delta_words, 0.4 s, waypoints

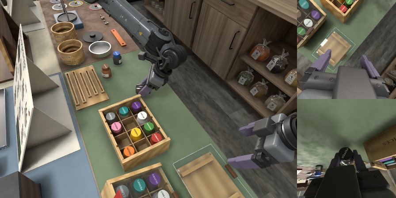R -13 573 529, -51 86 8, -14 0 -99, 42. L 246 446 214, -36 91 23, 54 0 84, 94. Base. Camera 1415, 1 77 64, 100 -1 0

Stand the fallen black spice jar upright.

R right 5 up 5 near 1 tipnear 2 cw 6 tipright 12 close 5 L right 0 B500500500
